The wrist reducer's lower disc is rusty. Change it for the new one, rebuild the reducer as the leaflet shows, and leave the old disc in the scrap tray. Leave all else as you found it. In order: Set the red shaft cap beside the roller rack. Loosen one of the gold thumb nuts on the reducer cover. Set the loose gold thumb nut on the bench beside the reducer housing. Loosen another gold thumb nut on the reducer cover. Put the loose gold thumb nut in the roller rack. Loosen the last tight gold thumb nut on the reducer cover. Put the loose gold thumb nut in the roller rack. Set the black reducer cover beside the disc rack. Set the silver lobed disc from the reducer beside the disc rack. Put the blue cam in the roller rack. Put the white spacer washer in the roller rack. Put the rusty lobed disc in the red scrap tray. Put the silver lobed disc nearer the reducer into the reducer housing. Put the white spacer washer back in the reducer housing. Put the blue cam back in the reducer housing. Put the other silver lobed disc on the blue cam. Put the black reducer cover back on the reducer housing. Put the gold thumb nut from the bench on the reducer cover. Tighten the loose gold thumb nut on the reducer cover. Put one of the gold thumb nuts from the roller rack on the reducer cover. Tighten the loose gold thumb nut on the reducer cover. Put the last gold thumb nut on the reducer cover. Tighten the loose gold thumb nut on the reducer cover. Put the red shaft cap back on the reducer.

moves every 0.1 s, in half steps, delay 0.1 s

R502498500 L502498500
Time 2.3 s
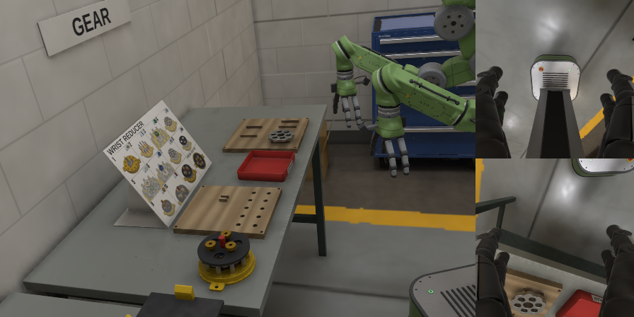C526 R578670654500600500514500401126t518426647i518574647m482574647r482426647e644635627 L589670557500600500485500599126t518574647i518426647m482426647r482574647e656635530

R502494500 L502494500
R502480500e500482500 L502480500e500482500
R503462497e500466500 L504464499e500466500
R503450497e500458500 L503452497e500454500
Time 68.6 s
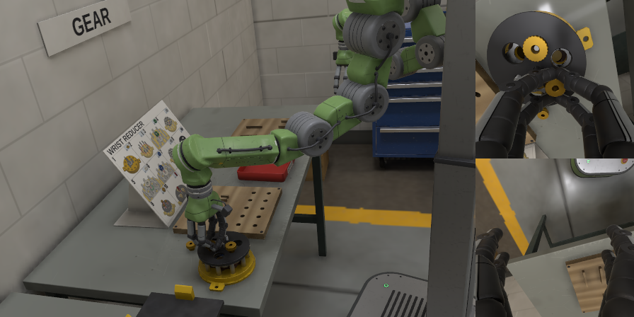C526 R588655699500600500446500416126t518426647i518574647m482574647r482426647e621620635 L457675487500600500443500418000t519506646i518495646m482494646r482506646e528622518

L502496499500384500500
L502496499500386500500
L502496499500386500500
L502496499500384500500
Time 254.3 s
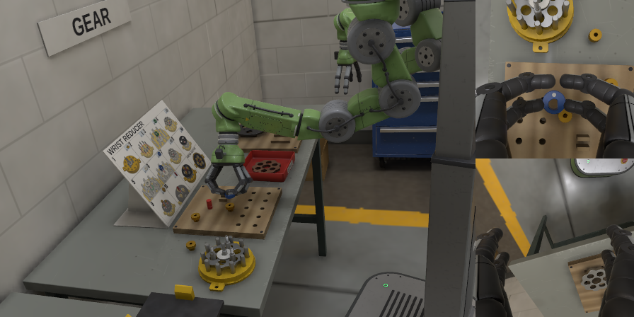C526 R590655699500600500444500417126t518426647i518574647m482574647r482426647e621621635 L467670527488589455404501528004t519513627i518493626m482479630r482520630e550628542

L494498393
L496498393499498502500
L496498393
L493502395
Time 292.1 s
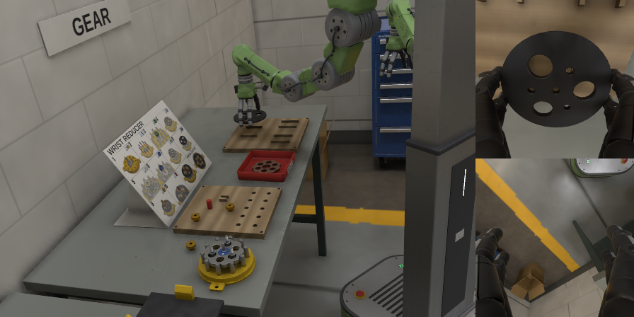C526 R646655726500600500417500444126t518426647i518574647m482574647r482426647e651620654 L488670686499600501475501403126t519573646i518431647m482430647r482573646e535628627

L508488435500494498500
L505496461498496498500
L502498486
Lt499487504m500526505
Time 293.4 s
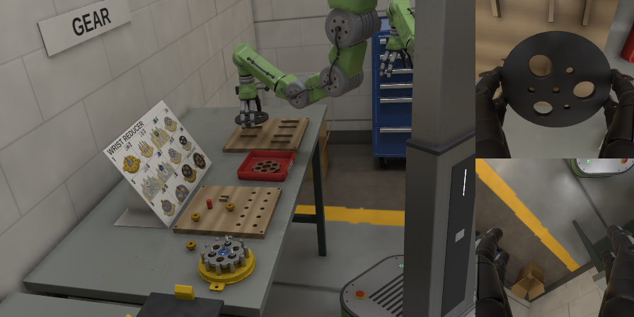C526 R646655726500600500417500444126t518426647i518574647m482574647r482426647e651621653 L489669677500600500478500403126t519573646i518431647m482430647r482573646e537630621

B492512532
B487517547
B484522558
B483524565
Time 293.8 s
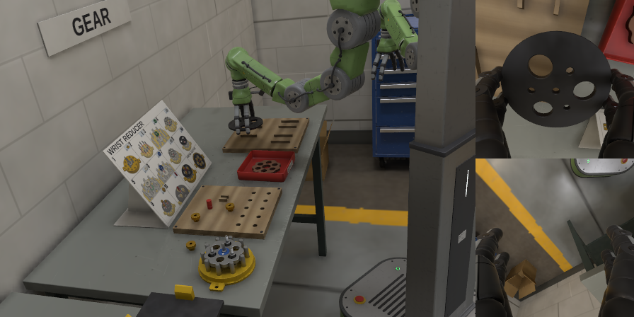C526 R633656723500600499423499436126t518426647i518574647m482574647r482426647e644620650 L481669660500600500486500401126t519573646i518431647m482430647r482573646e534630608

B482525566
B483523563
Li500526505m500525505r500469507 B485520554
B489515542
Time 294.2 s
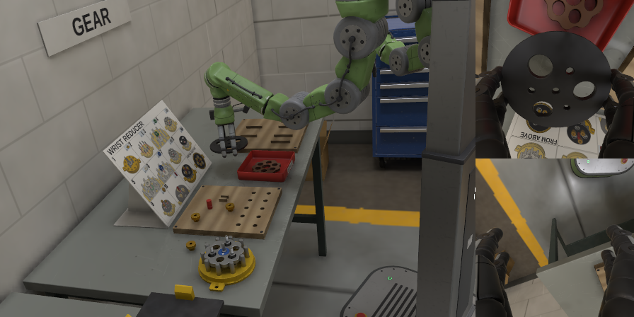C526 R603655708500600500437500422126t518426647i518574647m482574647r482426647e628620641 L466669617500600501506501400126t519573646i518431647m482430647r482573646e529630578

B493510526
B498504511
hold
hold
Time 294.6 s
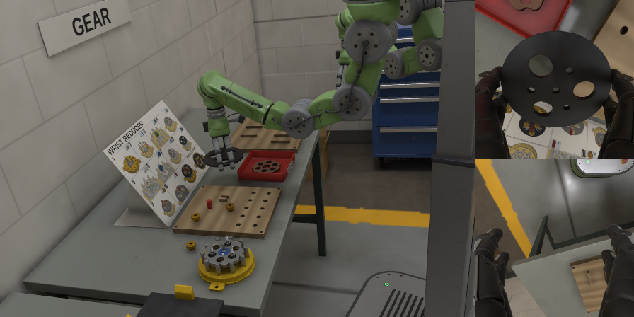C526 R591655700500600500444500417126t518426647i518574647m482574647r482426647e622621636 L463669598500600501515501401126t519573646i518431647m482430647r482573646e529630564

hold
hold
hold
hold
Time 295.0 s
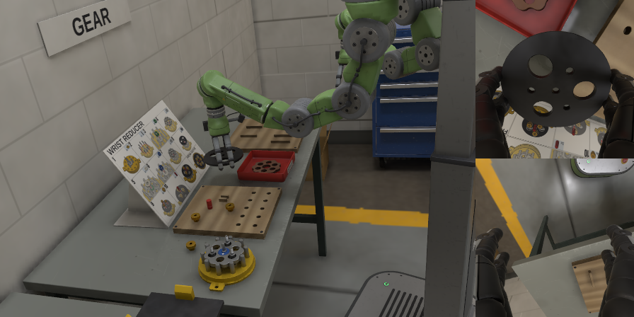C526 R591655701500600500444500417126t518426647i518574647m482574647r482426647e622621636 L463669599500600500515500401126t519573646i518431647m482430647r482573646e529630565

hold
hold
hold
L502496476500502500500
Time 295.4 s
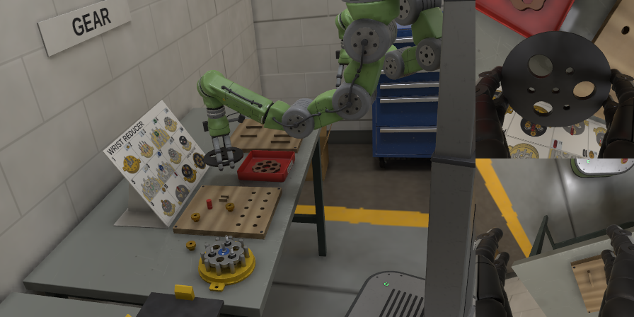C526 R591655701500600500444500417126t518426647i518574647m482574647r482426647e622621636 L463669599500600500515500401126t519573646i518431647m482430647r482573646e529630564

L503496449500506500500
L505498433500508500500
L503496424500508500500
L504498422500508500500
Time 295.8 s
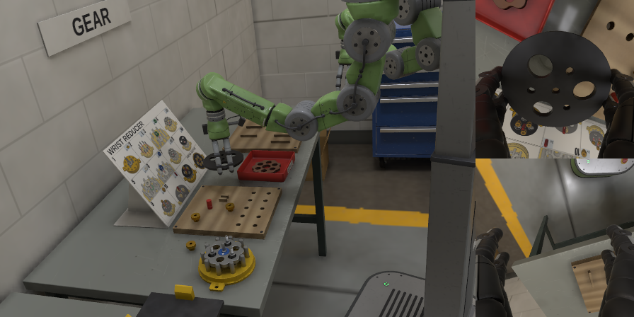C526 R591655701500600500444500417126t518426647i518574647m482574647r482426647e622621636 L464669590500600500511500401126t519573646i518431647m482430647r482573646e531631560

L503498424498508499500
L503498424498510499500
L503498424498510499500
L504498422498508499500
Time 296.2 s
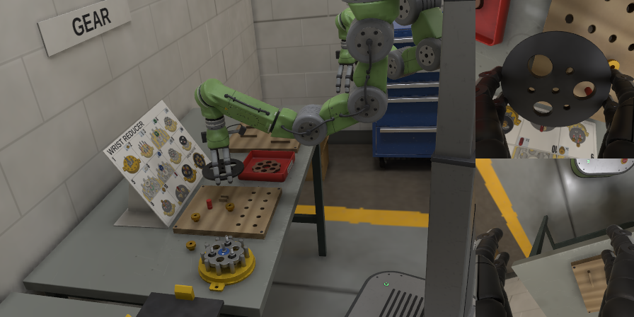C526 R591655701500600500444500417126t518426647i518574647m482574647r482426647e622621636 L464669571500600501503501400126t519573646i518431647m482430647r482573646e535632551

L504496422500508500500
L503498424500508500500t499486504m500524505
L503498424498508499500
L502498422498508499500
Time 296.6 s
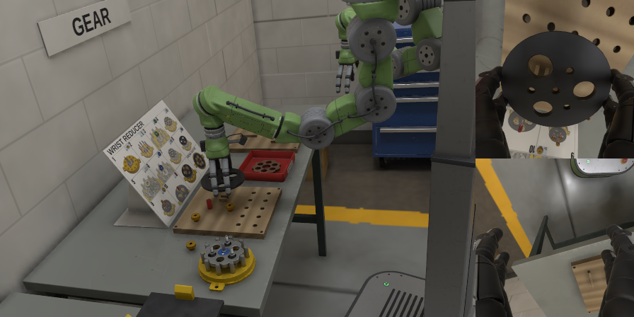C526 R591655701500600500444500417126t518426647i518574647m482574647r482426647e622621636 L464669554500600501497501400126t519573646i518431647m482430647r482573646e537631545

L503498424498508499500
L503496424498510501500
L503496424499510502500
L504496422500508500500
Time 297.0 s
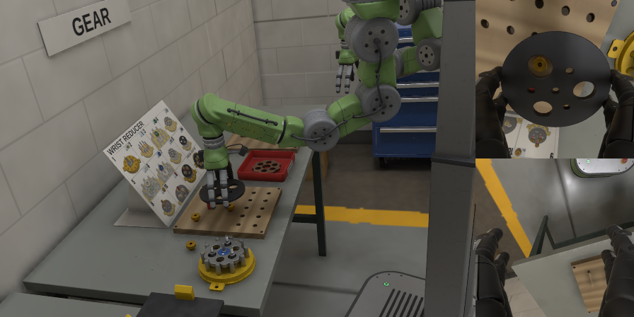C526 R591655701500600500444500417126t518426647i518574647m482574647r482426647e622621636 L464669537500600500489500401126t519573646i518430647m482430647r482573646e538630539

L504496422498508499500
L503496424498508499500
L505498425498508499500
L503496424499508502500
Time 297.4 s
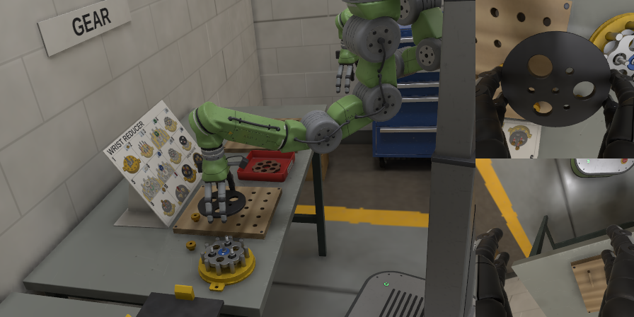C526 R591655701500600500444500417126t518426647i518574647m482574647r482426647e622621636 L465669522500600500484500401126t519573646i518430647m482430647r482573646e537629535

L503496424499508502500
L505498425498510499500
L505498425498510499500
L503504424498508501500
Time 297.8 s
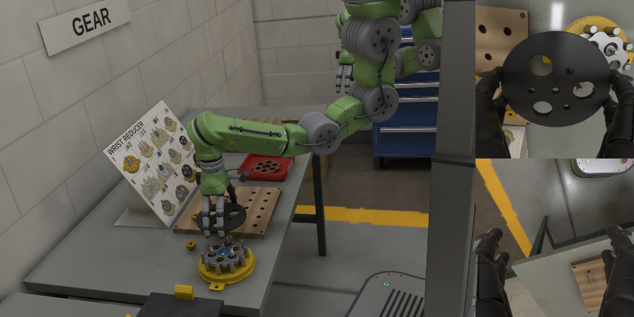C526 R591655701500600500444500417126t518426647i518574647m482574647r482426647e622621636 L465670503500600500476501403126t519573646i518430647m482430647r482573646e534627527

L504510431499506502500
L504516453500504500500
L504516478
L503510495498502501500
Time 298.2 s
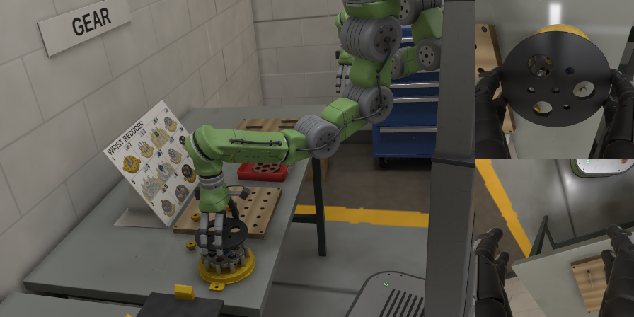C526 R591655701500600500444500417126t518426647i518574647m482574647r482426647e622621636 L465673490501600501472501404126t519573646i518430647m482430647r482573646e533627522

hold
hold
hold
hold
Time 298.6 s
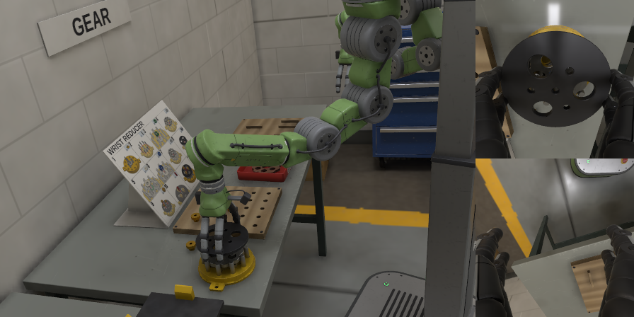C526 R591655701500600500444500417126t518426647i518574647m482574647r482426647e622621636 L465674490500600500471500404126t519573646i518430647m482430647r482573646e533628522

hold
hold
L501496502
hold
hold
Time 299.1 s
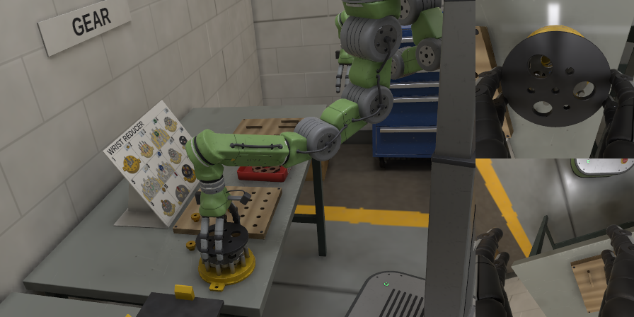C526 R591655701500600500444500417126t518426647i518574647m482574647r482426647e622621636 L465674490500600500471500404126t519573646i518430647m482430647r482573646e533628522

hold
L504498499
L502502499
L502506499502498501500
L502508501
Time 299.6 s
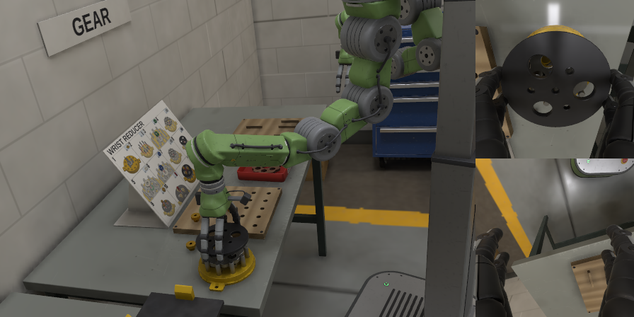C526 R591655701500600500444500417126t518426647i518574647m482574647r482426647e622621636 L465675489500600500471500404126t519573646i518430647m482430647r482573646e533628522

L504508501
L504506501
L504506501
L502506501
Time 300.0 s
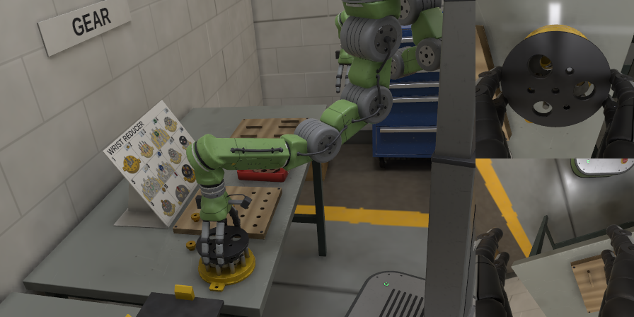C526 R591655701500600500444500417126t518426647i518574647m482574647r482426647e622621636 L465677489500600501472501404126t519573646i518430647m482430647r482573646e533629522

L502506501
L502506501
L504506501
L504506501
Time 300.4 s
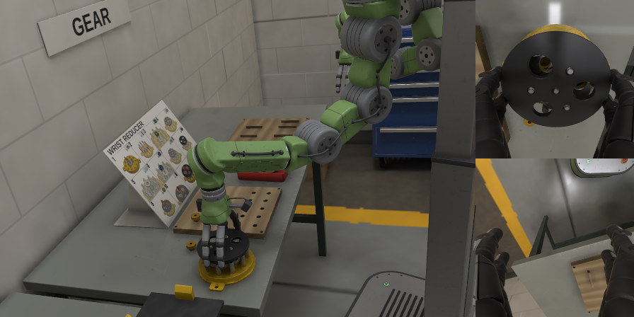C526 R591655701500600500444500417126t518426647i518574647m482574647r482426647e622621636 L465679489500600501472501404126t519573646i518430647m482430647r482573646e533630522

L504508501t500486504m500523505
L502508501
L502504501
L504496501
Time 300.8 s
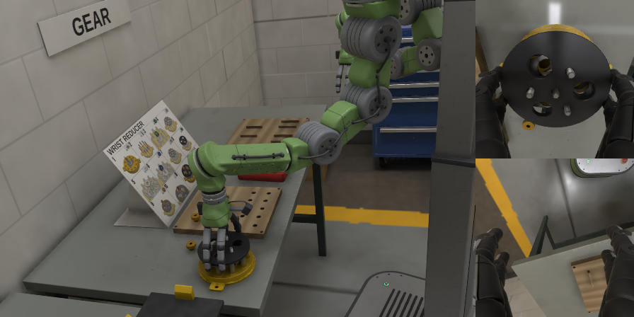C526 R591655701500600500444500417126t518426647i518574647m482574647r482426647e622621636 L465681489500600501472501404126t519573646i518430647m482430647r482573646e534631522

hold
hold
hold
hold
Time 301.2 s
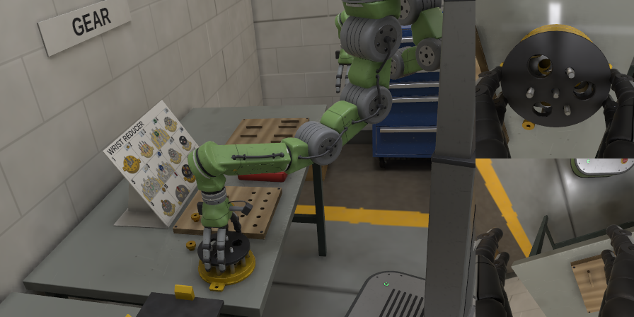C526 R591655701500600500444500417126t518426647i518574647m482574647r482426647e622621636 L465681489500600501472501404126t519573646i518430647m482430647r482573646e534631522

hold
L502498501t500491503i500516504m500514504r500481505
Lt500499500i500503501m500502501r500497501
Lt500501500i500499500m500499500r500501500
Lt500502500i500499500m500499500r500501500
Lt500502500i500499501m500499500r500501500
Lt500502499i500498500m500498499r500501499
Lt500506496i500492496m500493496r500506496
Lt499506497i500492496m500492496r500508496
Lt499504498m500494497r500505497
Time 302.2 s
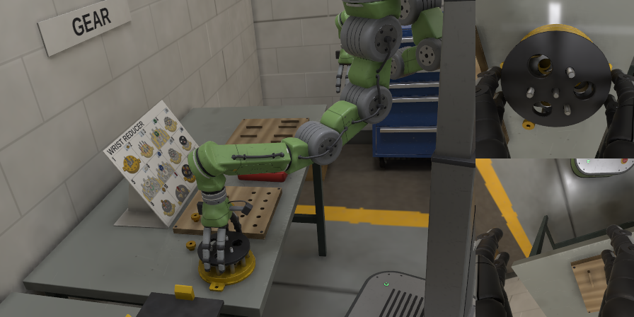C526 R591655701500600500444500417126t518426647i518574647m482574647r482426647e622621636 L465681489500600501472501404126t519579643i518424645m482424645r482578644e534631522

Lr500501500
Li500499499
hold
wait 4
L502486501t500495503i500504503m500504503r500494503
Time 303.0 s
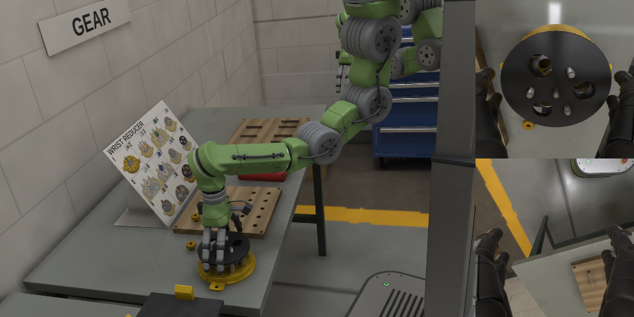C526 R591655701500600500444500417126t518426647i518574647m482574647r482426647e622621636 L465681489500600501472501404126t518582642i518419642m482419643r482581643e534631522

L502474501t500489504i500510504m500510504r500489504
L502466501t500488504i500512504m500513504r500487504
L504466501t500491502i500512502m500513502r500490502
L497468505i500510500m500511500r500489500
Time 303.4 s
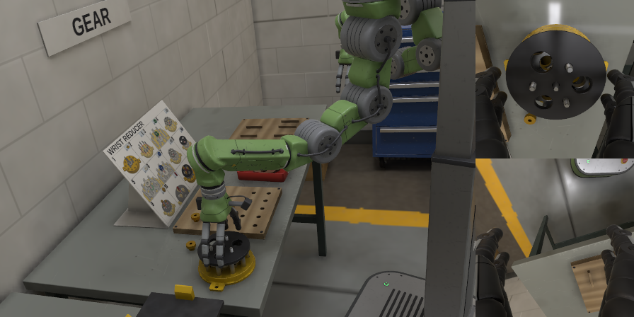C526 R591655701500600500444500417126t518426647i518574647m482574647r482426647e622621636 L465676489500600501472500404126t518571646i518429646m482430647r482570647e533628522

L486470513500502500500t500498500i500512500m500511500r500489500
L473474524500504500500t500497500i500512500m500511500r500489500
L462480535500506500500t500492500i500513500m500511500r500488500
L448490548500508500500t500490500i500513500m500511500r500488500
